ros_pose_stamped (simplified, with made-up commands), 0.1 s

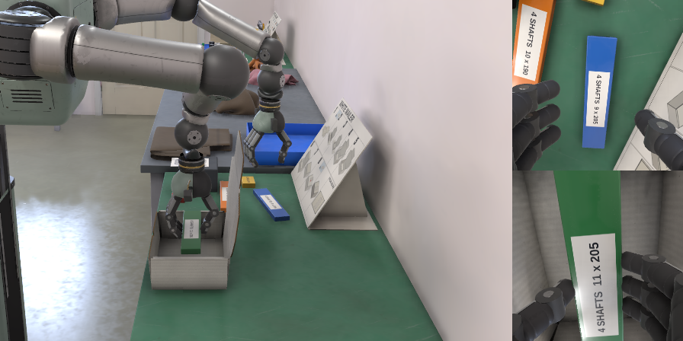R 365 11 89, 1 -1 -100, -100 0 -1, 38, tips 0 -28 144, 23 27 147, 0 27 147, -23 28 146. L 575 387 132, 0 0 -100, 98 22 0, 66, tips 0 43 145, 23 -41 146, 0 -41 147, -23 -41 147. Base. Camera 392 -1400 758, 8 93 -35, 100 -7 4
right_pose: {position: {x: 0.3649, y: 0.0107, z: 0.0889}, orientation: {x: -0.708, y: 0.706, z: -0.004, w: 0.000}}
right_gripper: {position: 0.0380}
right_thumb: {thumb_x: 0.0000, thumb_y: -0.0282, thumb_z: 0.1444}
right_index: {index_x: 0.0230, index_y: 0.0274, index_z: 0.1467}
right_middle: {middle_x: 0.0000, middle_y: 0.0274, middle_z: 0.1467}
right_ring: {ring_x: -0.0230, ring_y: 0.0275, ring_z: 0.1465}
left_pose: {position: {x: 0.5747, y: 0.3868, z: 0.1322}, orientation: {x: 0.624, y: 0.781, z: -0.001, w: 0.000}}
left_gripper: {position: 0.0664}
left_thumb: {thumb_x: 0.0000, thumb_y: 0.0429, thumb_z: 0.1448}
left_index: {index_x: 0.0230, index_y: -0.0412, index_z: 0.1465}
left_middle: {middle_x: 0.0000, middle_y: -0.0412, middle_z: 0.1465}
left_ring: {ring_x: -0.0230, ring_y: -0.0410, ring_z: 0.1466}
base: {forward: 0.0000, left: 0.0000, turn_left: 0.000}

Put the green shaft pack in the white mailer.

right_pose: {position: {x: 0.3640, y: 0.0141, z: 0.0551}, orientation: {x: -0.709, y: 0.705, z: -0.005, w: 0.002}}
right_gripper: {position: 0.0231}
right_thumb: {thumb_x: 0.0000, thumb_y: -0.0023, thumb_z: 0.1345}
right_index: {index_x: 0.0230, index_y: 0.0117, index_z: 0.1426}
right_middle: {middle_x: 0.0000, middle_y: 0.0117, middle_z: 0.1426}
right_ring: {ring_x: -0.0230, ring_y: 0.0128, ring_z: 0.1425}
left_pose: {position: {x: 0.5746, y: 0.3867, z: 0.1324}, orientation: {x: 0.624, y: 0.781, z: 0.000, w: 0.000}}
left_gripper: {position: 0.0674}
left_thumb: {thumb_x: 0.0000, thumb_y: 0.0434, thumb_z: 0.1448}
left_index: {index_x: 0.0230, index_y: -0.0416, index_z: 0.1466}
left_middle: {middle_x: 0.0000, middle_y: -0.0415, middle_z: 0.1466}
left_ring: {ring_x: -0.0230, ring_y: -0.0417, ring_z: 0.1467}
base: {forward: -0.0001, left: 0.0002, turn_left: 0.000}
